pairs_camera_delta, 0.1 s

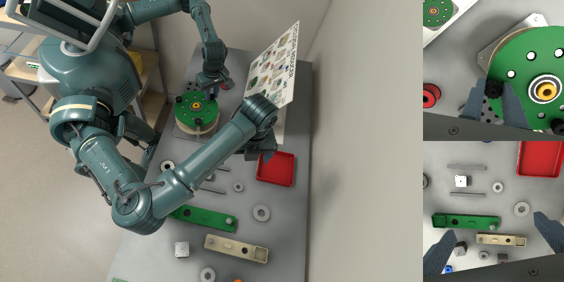R 88 49 694, -4 51 86, 100 -3 6, 110. L 0 -172 976, -3 51 86, -88 39 -26, 24. Base. Camera 883, 3 -51 -86

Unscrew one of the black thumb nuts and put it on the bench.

R: position x=+0 y=+0 z=+0 | L: position x=+0 y=+0 z=+0 rotation rx=+0.4 ry=-5.8 rz=-9.9 grip=-6 | base forward=+0 left=+0 turn_left=+0.0
